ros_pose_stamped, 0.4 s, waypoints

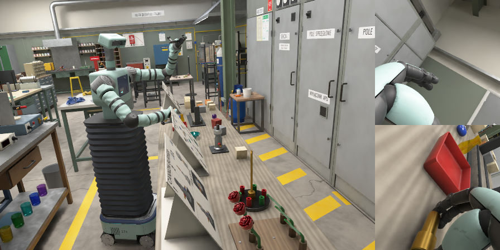R 459 -35 14, 21 0 -98, 1 100 0, 47, tips 13 6 105, 21 70 105, 5 62 104. L 477 47 641, -18 -98 9, -93 15 -33, 81, tips 13 10 103, 20 -89 104, 5 -89 105. Base. Camera 821 -1763 629, -17 94 -30, 99 15 -8
right_pose: {position: {x: 0.4588, y: -0.0348, z: 0.0142}, orientation: {x: 0.003, y: 0.994, z: 0.001, w: 0.107}}
right_gripper: {position: 0.0468}
right_thumb: {thumb_x: 0.0126, thumb_y: 0.0065, thumb_z: 0.1046}
right_index: {index_x: 0.0207, index_y: 0.0697, index_z: 0.1053}
right_middle: {middle_x: 0.0053, middle_y: 0.0620, middle_z: 0.1042}
left_pose: {position: {x: 0.4766, y: 0.0470, z: 0.6408}, orientation: {x: 0.340, y: -0.585, z: 0.558, w: 0.481}}
left_gripper: {position: 0.0806}
left_thumb: {thumb_x: 0.0127, thumb_y: 0.0103, thumb_z: 0.1033}
left_index: {index_x: 0.0198, index_y: -0.0889, index_z: 0.1043}
left_middle: {middle_x: 0.0053, middle_y: -0.0894, middle_z: 0.1053}
base: {forward: 0.0000, left: 0.0000, turn_left: 0.000}

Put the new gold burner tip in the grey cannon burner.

right_pose: {position: {x: 0.4586, y: -0.0347, z: 0.0137}, orientation: {x: 0.004, y: 0.994, z: 0.001, w: 0.107}}
right_gripper: {position: 0.0485}
right_thumb: {thumb_x: 0.0127, thumb_y: 0.0051, thumb_z: 0.1045}
right_index: {index_x: 0.0209, index_y: 0.0708, index_z: 0.1053}
right_middle: {middle_x: 0.0052, middle_y: 0.0635, middle_z: 0.1042}
left_pose: {position: {x: 0.4764, y: 0.0469, z: 0.6408}, orientation: {x: 0.339, y: -0.585, z: 0.558, w: 0.481}}
left_thumb: {thumb_x: 0.0127, thumb_y: 0.0102, thumb_z: 0.1033}
left_index: {index_x: 0.0198, index_y: -0.0890, index_z: 0.1043}
left_middle: {middle_x: 0.0054, middle_y: -0.0895, middle_z: 0.1053}
